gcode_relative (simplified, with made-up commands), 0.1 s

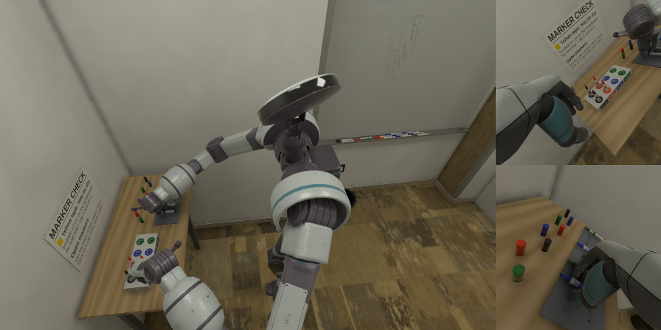R 688 -266 825, 0 0 -100, 3 -100 0, 25, tips 21 35 153, 34 81 155, 9 81 154. L 581 228 1044, 0 0 -100, -94 34 0, 40, tips 21 -28 153, 34 -88 154, 9 -88 154. Base. Camera 189 689 2056, -1 -72 -69, -100 6 -5

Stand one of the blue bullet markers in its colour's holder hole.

T1 G91 G1 X0.0 Y0.0 Z0.0 A0.0 B0.0 C0.0 S17.2
T1 M100 (thumb) 0.0 1.5 0.0
T1 M100 (index) 0.0 -1.5 0.0
T1 M100 (middle) 0.0 -2.0 0.0
T2 G91 G1 X0.0 Y0.0 Z0.0 A0.0 B0.0 C0.0 S39.9
